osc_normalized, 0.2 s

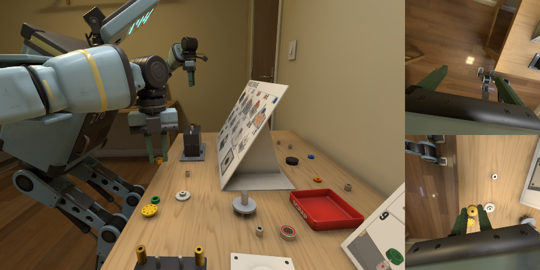R 423 -315 98, 0 0 -100, 96 26 0, 23. L 447 363 248, 0 0 -100, 0 -100 0, 110. Base. Camera 570 -757 297, -6 95 -30, 100 5 -5

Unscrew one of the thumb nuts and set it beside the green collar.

[-0.011, -0.038, -0.061, -0.001, 0.001, -0.167, 0.69, 0.000, 0.000, 0.000, 0.000, 0.000, 0.000, -1.00, 0.000, 0.000, 0.000]
